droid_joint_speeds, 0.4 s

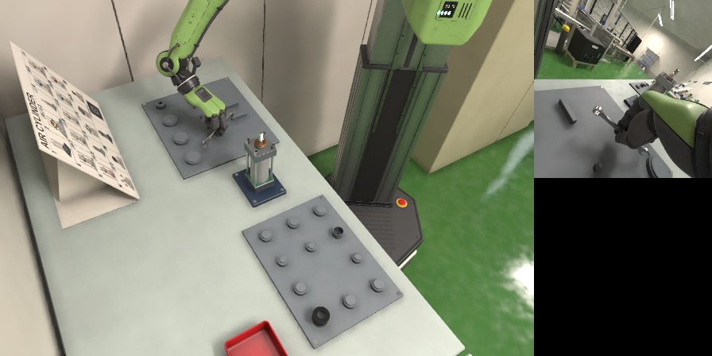R joints -64 82 59 69 33, 191 -554 31, 14 14 -98, 53 83 19, 0, tips 16 41 124, 23 51 126, 7 52 125, -10 42 58. Torso joints 780. Base. Camera 1063 -399 881, -64 -1 -77, -5 100 3

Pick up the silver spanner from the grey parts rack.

[0.00, 0.01, -0.01, 0.01, 0.01, 1.00, 0.000, 0.000, 0.000, 0.000, 0.000, 0.000, 0.000, 0.000, 0.000, 0.000, 0.000, 0.000, -0.032, 0.000, 0.000, 0.000]
